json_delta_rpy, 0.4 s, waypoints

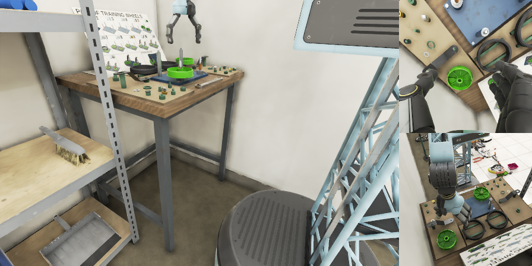R 747 -351 954, -1 0 -100, 69 72 0, 127, tips 0 -76 176, 30 73 179, 0 74 178, -30 73 179. Base. Camera 146 586 1012, 40 -78 -49, -88 -48 3

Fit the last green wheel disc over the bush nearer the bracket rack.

{"arm": {"position": {"x": 39.5, "y": -61.3, "z": -33.9}, "rotation": {"roll": -0.2, "pitch": -0.5, "yaw": -5.9}, "thumb": {"thumb_x": 0.0, "thumb_y": -0.4, "thumb_z": 0.0}, "index": {"index_x": 0.0, "index_y": -0.4, "index_z": -0.1}, "middle": {"middle_x": 0.0, "middle_y": -0.2, "middle_z": 0.0}, "ring": {"ring_x": 0.0, "ring_y": -0.4, "ring_z": -0.1}}}
